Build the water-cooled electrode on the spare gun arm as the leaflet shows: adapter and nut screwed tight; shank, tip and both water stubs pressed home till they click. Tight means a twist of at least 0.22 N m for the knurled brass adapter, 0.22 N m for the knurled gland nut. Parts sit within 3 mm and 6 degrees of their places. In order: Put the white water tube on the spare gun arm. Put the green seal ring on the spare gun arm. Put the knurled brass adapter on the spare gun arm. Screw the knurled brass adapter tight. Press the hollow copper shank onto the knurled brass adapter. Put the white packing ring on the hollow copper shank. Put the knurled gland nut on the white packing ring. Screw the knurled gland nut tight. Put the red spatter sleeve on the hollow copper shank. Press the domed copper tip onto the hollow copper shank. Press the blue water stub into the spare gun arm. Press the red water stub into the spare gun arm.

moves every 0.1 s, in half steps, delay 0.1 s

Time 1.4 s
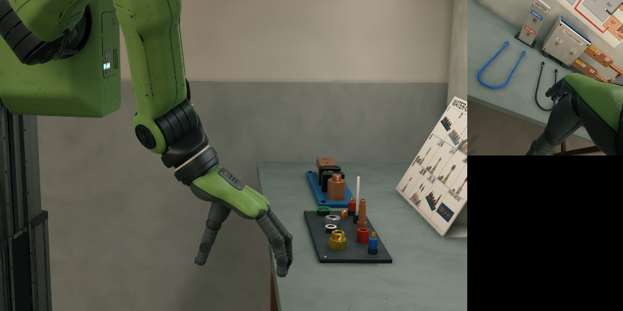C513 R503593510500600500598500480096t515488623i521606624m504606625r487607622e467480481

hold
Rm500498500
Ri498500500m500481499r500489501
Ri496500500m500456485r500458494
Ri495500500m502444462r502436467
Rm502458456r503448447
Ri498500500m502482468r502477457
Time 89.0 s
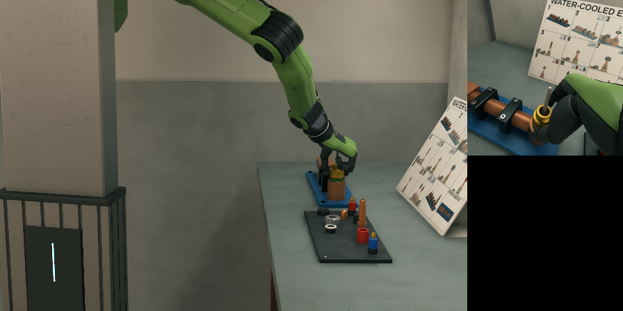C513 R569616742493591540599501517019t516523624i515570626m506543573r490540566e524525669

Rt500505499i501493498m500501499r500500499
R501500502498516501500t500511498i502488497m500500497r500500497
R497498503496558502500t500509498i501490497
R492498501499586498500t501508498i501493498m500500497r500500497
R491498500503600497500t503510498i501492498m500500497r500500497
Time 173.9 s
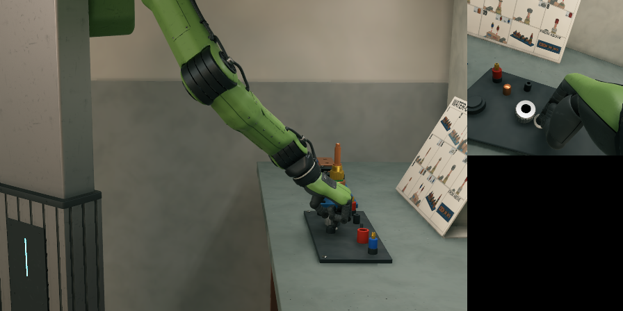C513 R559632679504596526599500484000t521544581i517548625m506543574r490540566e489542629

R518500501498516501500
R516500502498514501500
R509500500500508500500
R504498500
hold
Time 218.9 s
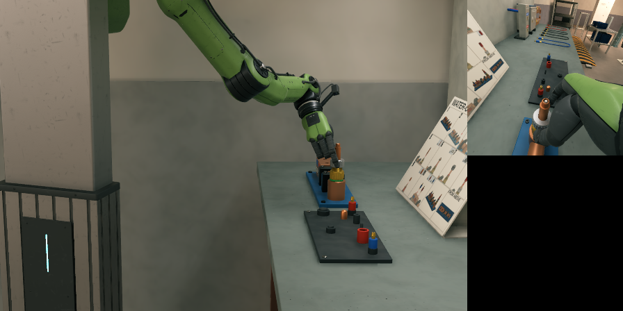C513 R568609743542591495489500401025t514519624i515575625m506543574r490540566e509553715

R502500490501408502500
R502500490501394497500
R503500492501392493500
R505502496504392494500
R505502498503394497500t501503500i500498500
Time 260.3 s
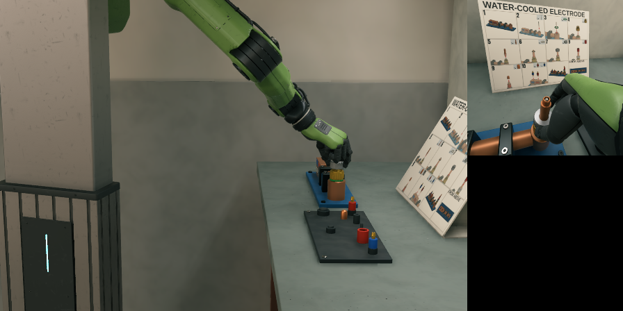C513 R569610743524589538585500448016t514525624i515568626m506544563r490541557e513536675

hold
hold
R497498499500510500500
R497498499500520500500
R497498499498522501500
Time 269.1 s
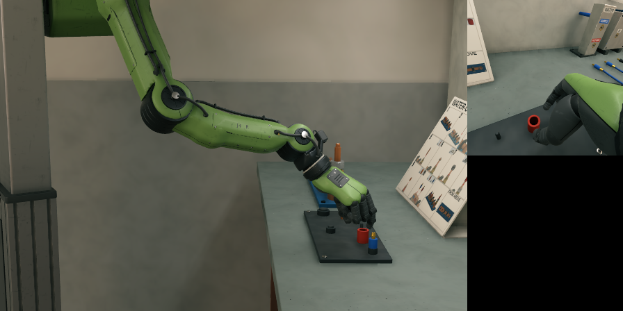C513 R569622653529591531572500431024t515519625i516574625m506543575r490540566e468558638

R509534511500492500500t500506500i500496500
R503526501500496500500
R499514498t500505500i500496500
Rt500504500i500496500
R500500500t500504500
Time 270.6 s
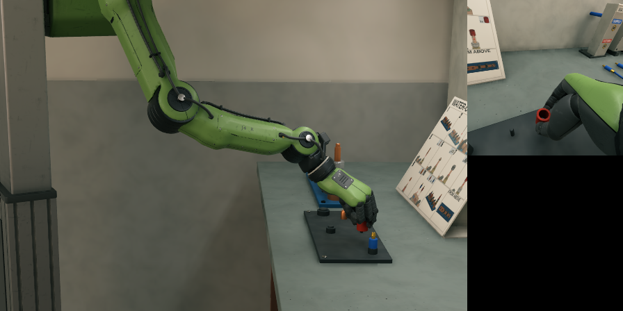C513 R572623661527591532576500435008t515531624i515565625m506543570r490540561e470559643

R497460591500484500500
R496460594500482500500m500500497r500501497
R494462595500482500500
R494462595500480500500m500500497r500501498
R496460594500480500500
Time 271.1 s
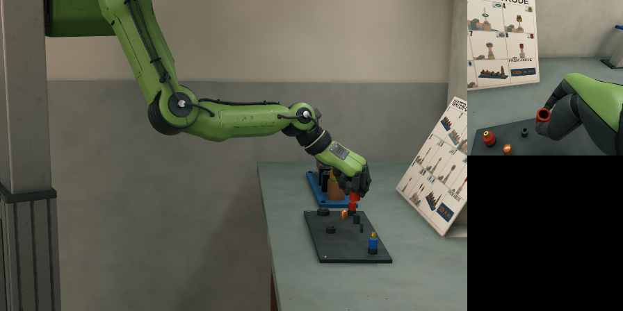C513 R571613682522591536585500447008t515531624i515565625m507543566r490541558e470562651

R496460594500480500500m500501498r500501499
R496460594500480500500
R494460595500480500500
R494460595500480500500m500501499r499501499
R496458594502480499500
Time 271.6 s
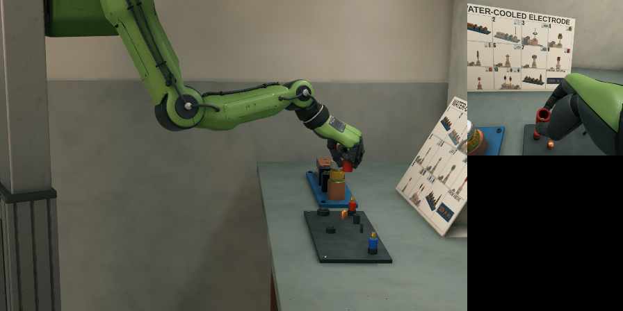C513 R570603707515591539593500464008t515531624i515565625m507544564r490542556e472564665

R495460592500480500500
R495462588500480500500
R496466579500482500500
R496472563500484500500
R497480547500488500500
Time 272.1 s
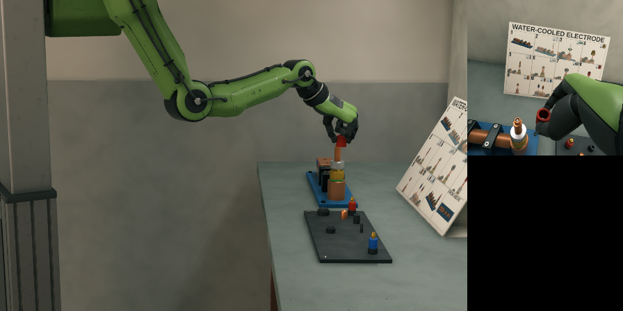C513 R569591733507591542599500483009t515531624i515565625m507545563r489543556e476561681

R498490525
hold
hold
hold
R500502515502498499500
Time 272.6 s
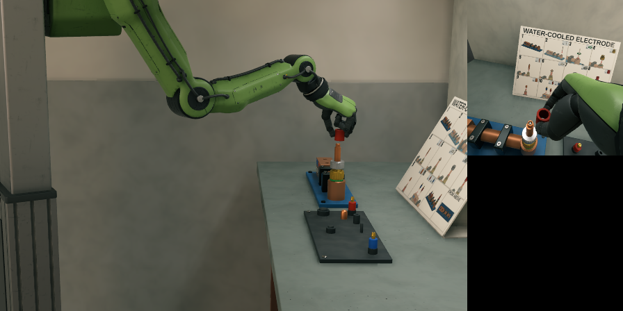C513 R569589737505591542599500487009t515531624i515565625m507545563r489543556e477560686

R499504527502494499500
R500506529500494500500
R499506522500496500500
R499510512
R499514503
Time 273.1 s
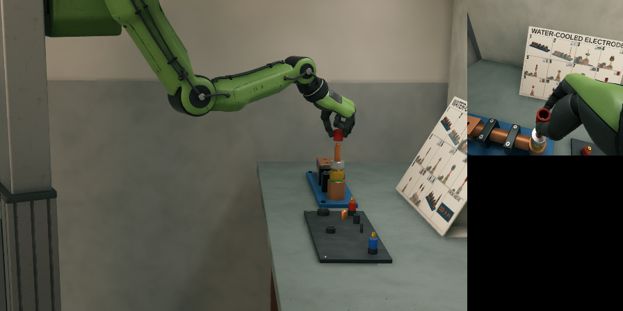C513 R569591743504590543600500491009t515531624i515565625m507545563r489543556e478559689

R499516498500500500500
R500514500
R500514500
R500512500
R500510500
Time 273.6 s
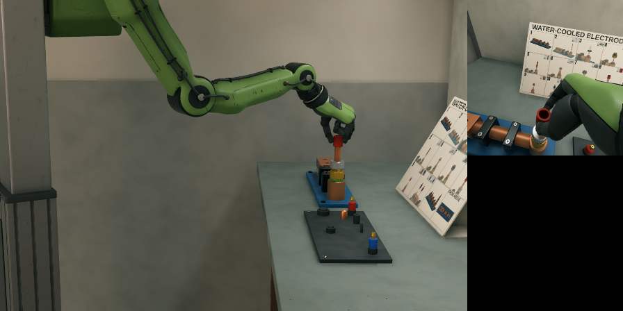C513 R569594743504590543600500491009t515531624i515565625m507545563r489543556e477559689

R500508500
R500506500
hold
hold
hold
R500508500
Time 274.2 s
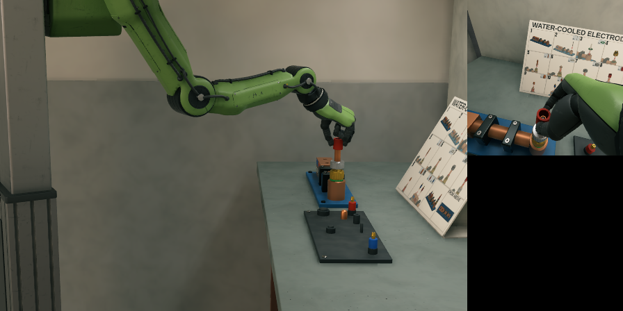C513 R569596743504590543600500491009t515531624i515565625m507545563r489543556e477559689

R500518500
R498526501
R498528501t500512497i502488497
R500524500t500504499i501496499
R500518500t500499500i500501500
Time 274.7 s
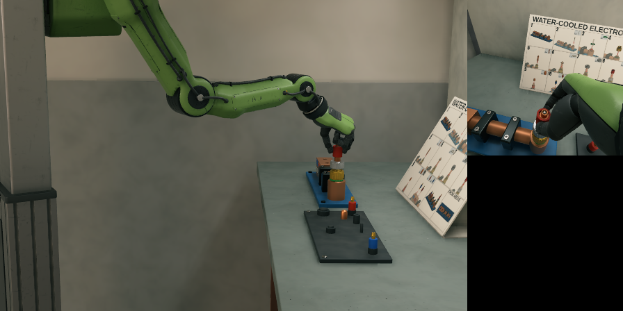C513 R569602743504590543600500491009t515531624i515565625m507545563r489543556e477560689

R500510500t501498500i500502500
Rt501497500i500503500
Rt500496500i500504500
Rt500491500i500507500m500499505r500498504
Ri500505500m500500506r500499505
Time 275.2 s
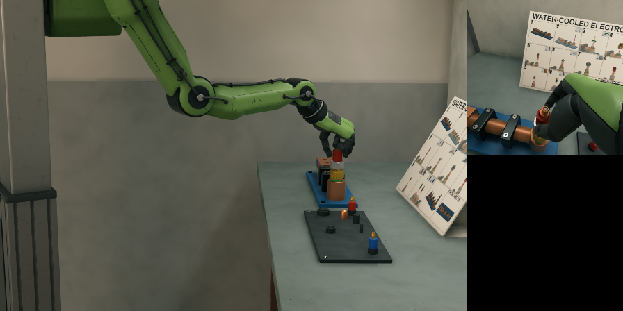C513 R569604743504590543600500491014t515528624i515569625m507545563r489543556e477560689

Rm500500506r501499505
R499500498m500500506r501499506
R498492481498502501500t500499500
R496482456498508501500m500499504r500499504
R495492430500514500500
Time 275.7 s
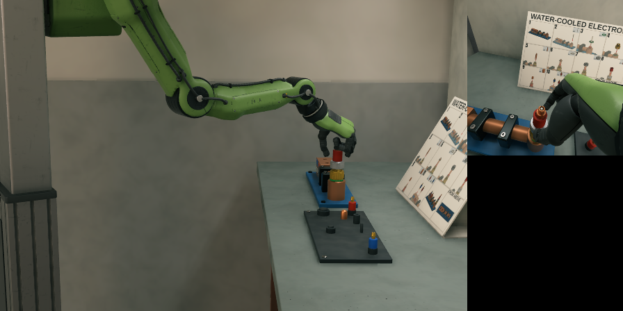C513 R569603740504591542599500490024t515520624i515574625m507544573r490540564e476560688

R494516413500518500500t500502500i500499500
R493536407500520500500i500498500
R495544406500520500500t500501500i500499500
R495546406500520500500t500503500i500498500
R495546406500520500500t501509499i501491499m500500498r500500499
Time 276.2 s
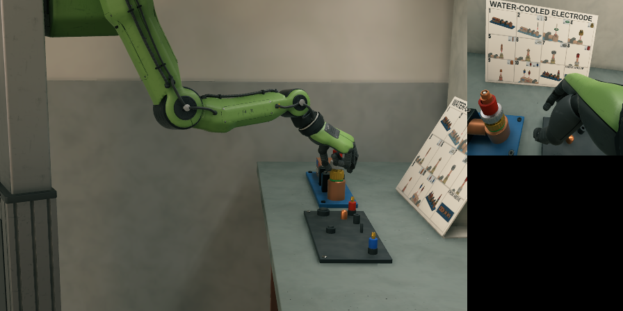C513 R567608719511591541597500474022t515521624i515573625m507544574r490540566e471564673

R496544408500518500500t500499500i499500500m499500500r500500501
R496540412498516501500t500505499i500494499m500500499r500500499
R497532429498512501500t499497501i499503501m500500501r500500501
R498526446500510500500m500500501
R499516468
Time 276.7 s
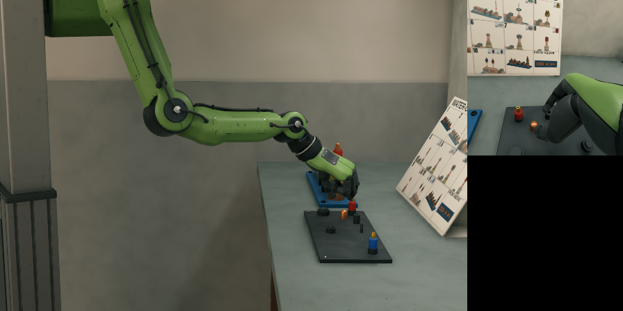C513 R565620695517591539591500459016t515525624i515569625m506543573r490540566e467565659

R501504487t500499500
hold
R500500500500500500500
hold
R504506514500498500500
R509514531500494500500
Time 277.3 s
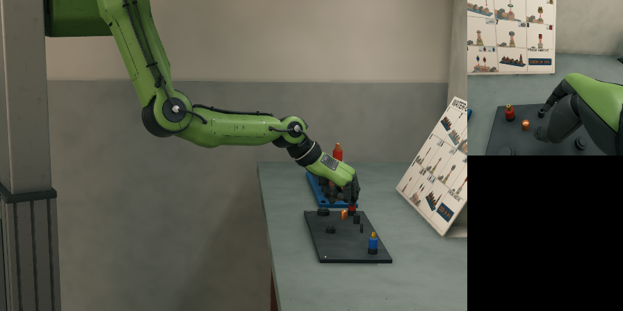C513 R565621692518591538590500457019t515523624i515571626m506543574r490540566e466565656

R513526538500492500500
R510538533500492500500t500502500i500496500
R506538519500494500500t500504499i500495499
R502530505500496500500t500501500i500497500
R499518498t500502499i500496499
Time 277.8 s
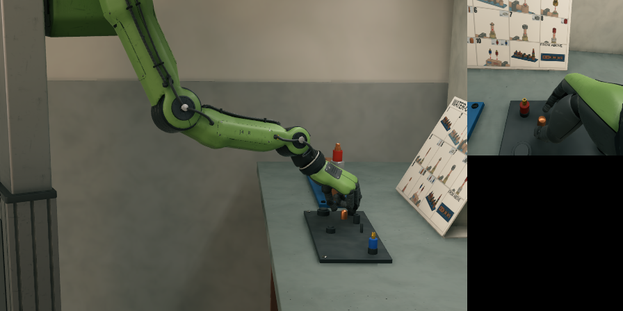C513 R568629699515591540593501463016t515525624i515568626m506543574r490540566e471564664

Rt500499500i500499500
R500502500t500501500i500497499
Rt500499500i500500501
Rt500504500i500496500
Ri500496500
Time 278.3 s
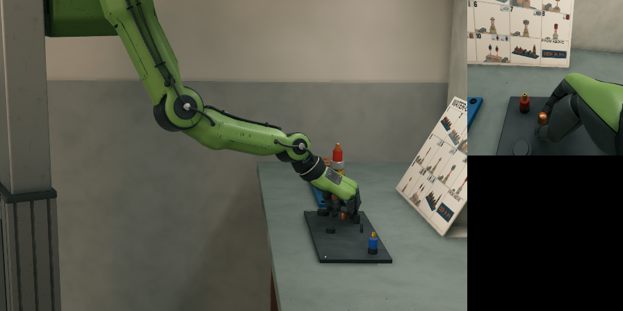C513 R568631699515591540593500464013t515526624i515565625m506543574r490540566e472564665

Ri501493500
Rt500503500
Rt500503501i501495500
Ri501494500
Rt500501500i500496499
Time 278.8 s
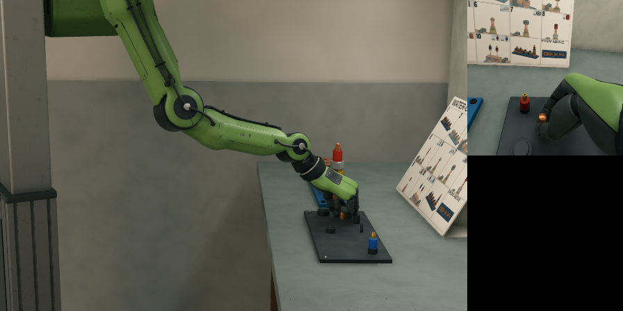C513 R568631699515591540593500464006t515530624i516559626m506544574r490540566e472564665

Rt501505498i501493497m500500498r500500498
Rt501510496i501490495m500500497r500500497
Rm500500497
Rt500511497i501491497m500500497r500500497
Rm500500497r500500497
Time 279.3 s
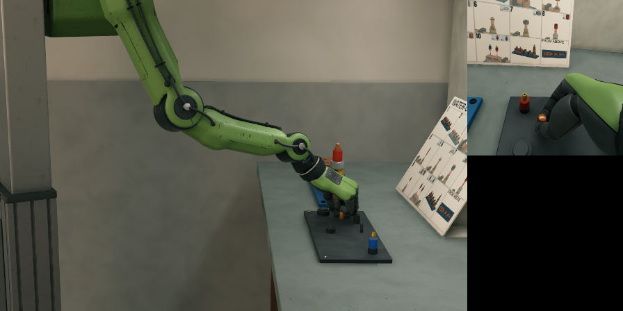C513 R568632699515591540593500464004t516531624i516556625m506544572r490540564e471564665

Rm500500497
Ri502490497m500500497r500500497
R500498500
R501486502t501510498m500500497r500501497
R501468502
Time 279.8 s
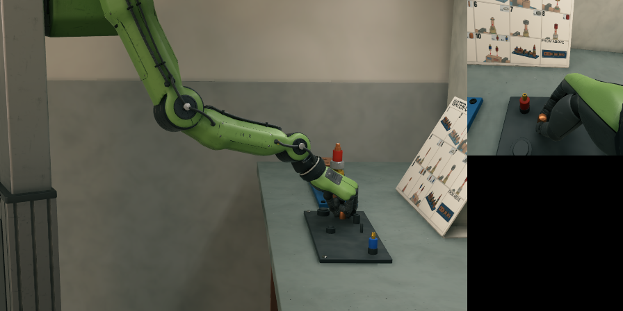C513 R568631699515591540593500464004t515531624i516557625m506544568r490540559e471564665

R499446507500502500500m500500497r500501498
R499428513
R500414524
R500408533t502510497m500501498r500501499
R501412550500494500500
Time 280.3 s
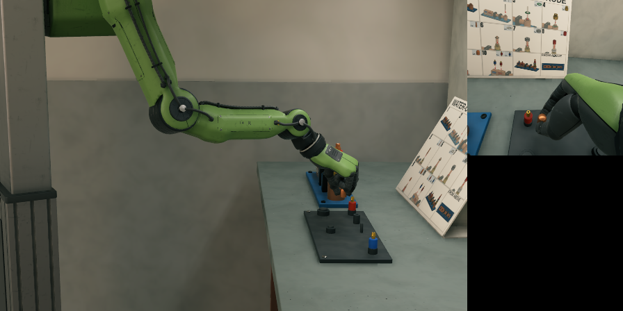C513 R568618701516591539593500463004t515531624i517557626m506544564r490541557e469565663

R501422565500488500500
R501440581500484500500
R502454593500480500500
R501464596500478500500
R501470590500480500500
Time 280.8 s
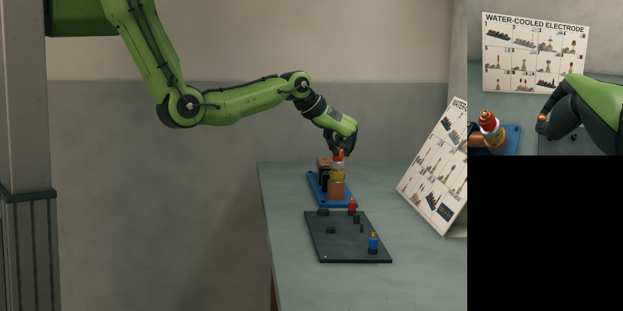C513 R568598717512591541596500471005t516531624i517557626m506545563r490542556e473563673

R500476574501484502500
R501480556500488500500
R500488533500492500500
hold
hold
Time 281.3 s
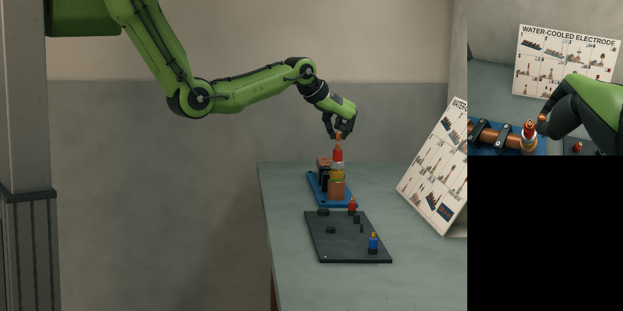C513 R569591737505591542599500487005t516531624i517557626m506545563r490542556e477560686

hold
R501502513499496498500
R504506523499494498500
R504506524500494500500
R502504519500496500500
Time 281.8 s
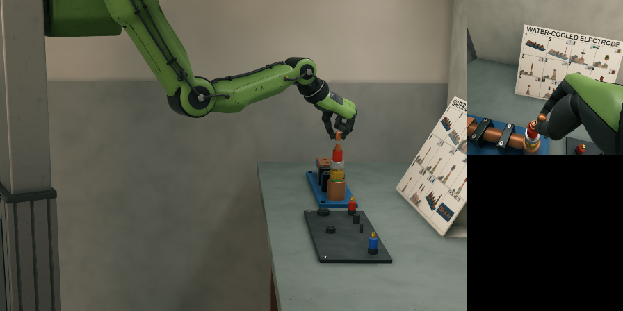C513 R569591739505591542599500489005t516531624i517557626m506545563r490542556e478560687

R500506511
R501508502
R500510500
R500508500
R500506500
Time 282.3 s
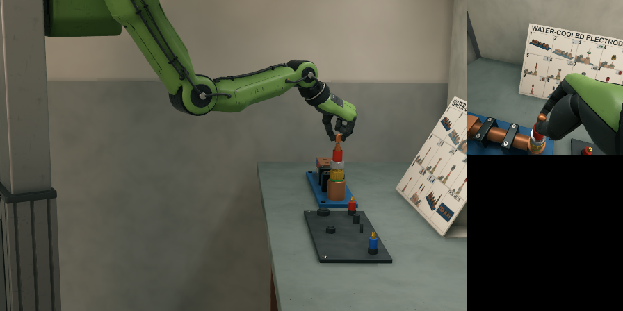C513 R570593742504591542600500491005t516531624i517557626m506545563r490542556e478559689

R500506500
hold
hold
hold
hold
